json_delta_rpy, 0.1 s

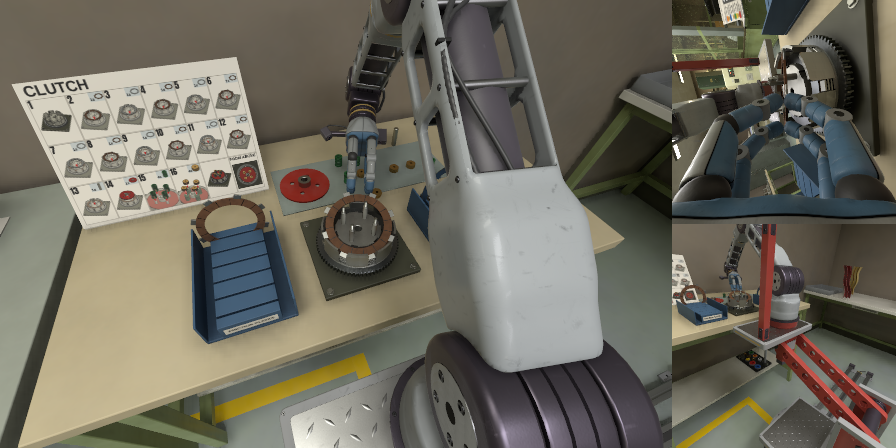R 697 -28 972, -85 35 -40, 37 -15 -92, 0, tips 19 -8 145, 18 8 145, -18 7 145, -18 -8 145. Base. Head -19 49. Camera 287 165 1373, 62 -21 -76, -32 -95 0

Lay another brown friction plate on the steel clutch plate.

{"arm": {"position": {"x": 3.4, "y": -1.2, "z": 8.6}, "rotation": {"roll": -1.1, "pitch": -2.3, "yaw": 1.0}, "index": {"index_x": 0.0, "index_y": 1.3, "index_z": 0.0}, "middle": {"middle_x": 0.0, "middle_y": 1.5, "middle_z": 0.9}, "ring": {"ring_x": 0.0, "ring_y": -1.0, "ring_z": -0.2}}}
